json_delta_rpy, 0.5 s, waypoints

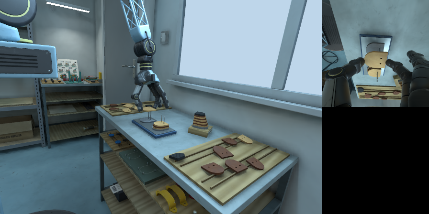R 558 55 96, 1 -18 -98, 100 2 0, 58, tips 0 -42 176, 30 94 176, 0 40 178, -30 96 176. Base. Camera 134 -631 307, 57 78 -25, 81 -58 7

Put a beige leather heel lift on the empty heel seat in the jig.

{"arm": {"position": {"x": -0.3, "y": 0.8, "z": -4.7}, "grip": 0.29, "thumb": {"thumb_x": 0.0, "thumb_y": 6.9, "thumb_z": -1.1}, "index": {"index_x": 0.0, "index_y": 0.4, "index_z": 0.1}, "middle": {"middle_x": 0.0, "middle_y": -10.5, "middle_z": -1.9}, "ring": {"ring_x": 0.0, "ring_y": -0.4, "ring_z": 0.2}}}
